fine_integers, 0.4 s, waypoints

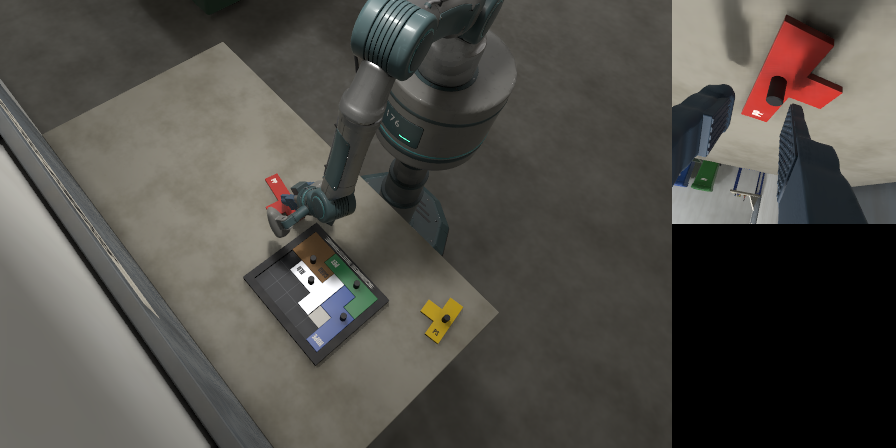R 518 -45 59, 1 -63 -78, 100 -1 2, 40. Base. Camera 878 430 1103, -35 -29 -89, -74 67 7
51782,-4479,5854,18354,18080,-6287,4033,0,0,0

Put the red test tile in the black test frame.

51653,-6285,3080,18346,18034,-6207,4033,-1,3,1
